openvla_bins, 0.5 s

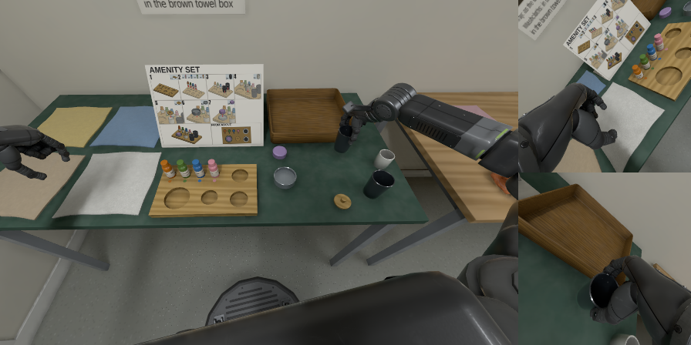R 319 -142 711, 0 60 80, -4 -80 60, 57, tips 15 7 124, 24 80 125, 6 79 125, -10 41 57, -21 40 52. L -498 -16 473, 0 60 80, -38 74 -55, 27, tips 15 -18 124, 16 -76 125, 6 -43 74, -10 -40 66, -21 -39 60. Base. Head -12 52. Camera 594, 0 -60 -80

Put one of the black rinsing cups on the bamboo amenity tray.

122 127 123 128 128 126 113 128 128 128 128 128 128 128 128 128 128 130 127 127 129 127 128 128 128 128 128 128 71 128 128 128 128 128 128 128 128 128 128 128 128 128 128 128 128 128 128 128 128
